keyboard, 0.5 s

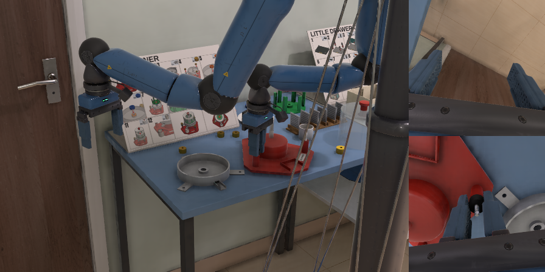R 150 683 1393, 0 100 0, -60 0 -80, 21. L -269 572 1251, 0 100 0, -65 0 -76, 94. Base. Camera 749, 0 42 91, 100 1 0

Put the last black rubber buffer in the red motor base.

R> r2 z15
